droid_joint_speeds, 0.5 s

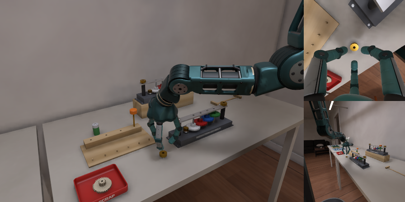R joints -52 4 85 -26 -57 -138, 343 274 862, 0 -1 -100, -95 -30 0, 38, tips 0 -27 152, 24 14 153, -23 14 152. Torso joints 836. Base. Camera -151 546 1257, 83 -39 -40, -44 -90 -3

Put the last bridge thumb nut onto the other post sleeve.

[0.00, 0.04, -0.23, -0.06, 0.17, 0.11, 0.74, 0.000, 0.000, 0.000, 0.000, 0.000, 0.000, 0.000, 0.000, 0.000, 0.000, 0.000, 0.000, 0.000]
